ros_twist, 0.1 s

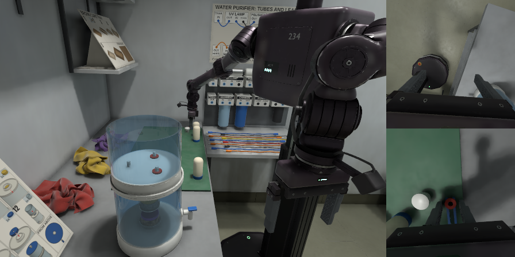R 16 -743 785, 5 -2 -100, -49 -87 0, 38. L 383 297 1018, -1 0 -100, 94 -33 0, 110. Base. Camera 726 469 1322, -48 -80 -36, -86 50 3

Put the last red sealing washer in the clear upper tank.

right_twist: {linear: {x: 0.000, y: 0.000, z: 0.000}, angular: {x: 0.00, y: 0.00, z: 0.00}}
right_gripper: {position: 0.038}
left_twist: {linear: {x: 0.000, y: 0.000, z: 0.000}, angular: {x: 0.00, y: 0.00, z: 0.00}}
left_gripper: {position: 0.110}
cmd_vel: {linear: {x: 0.000, y: 0.000}, angular: {z: 0.00}}
